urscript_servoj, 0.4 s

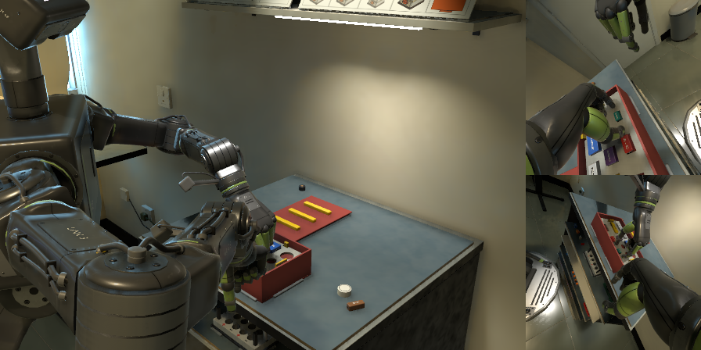R joints 107 68 -118 138 84 -40 1, 322 -144 105, 1 0 -100, 37 93 0, 24, tips 15 20 124, 15 74 125, 7 44 74, -10 40 66, -22 39 60. L joints 63 39 -75 123 58 -63 22, 386 22 69, 0 -1 -100, -50 86 -1, 25, tips 16 -19 124, 15 -74 125, 7 -43 74, -10 -41 64, -21 -38 58. Torso joints 380. Base. Camera 202 -884 640, 21 90 -38, 97 -24 -2
servoj([1.8618, 1.1782, -2.0609, 2.4011, 1.4643, -0.6913, 0.0192]) # right
rq_move(191) # right
set_thumb([0.015, 0.020, 0.124]) # right
set_index([0.015, 0.074, 0.125]) # right
set_middle([0.007, 0.044, 0.074]) # right
set_ring([-0.010, 0.040, 0.066]) # right
set_little([-0.022, 0.039, 0.060]) # right
servoj([1.1044, 0.6828, -1.3109, 2.1400, 1.0185, -1.1051, 0.3818]) # left
rq_move(188) # left
set_thumb([0.016, -0.019, 0.124]) # left
set_index([0.015, -0.074, 0.125]) # left
set_middle([0.007, -0.043, 0.074]) # left
set_ring([-0.010, -0.041, 0.064]) # left
set_little([-0.021, -0.038, 0.058]) # left
set_torso([0.380])
set_base([0.000, 0.000, 0.0000])

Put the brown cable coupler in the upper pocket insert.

rq_move(193) # right
set_thumb([0.015, 0.019, 0.124]) # right
set_little([-0.021, 0.039, 0.059]) # right
servoj([1.1355, 0.6815, -1.2895, 2.1528, 1.0568, -1.1344, 0.3891]) # left
set_thumb([0.016, -0.018, 0.124]) # left
set_ring([-0.010, -0.040, 0.065]) # left
set_little([-0.021, -0.039, 0.059]) # left
set_base([0.000, 0.000, 0.0002])
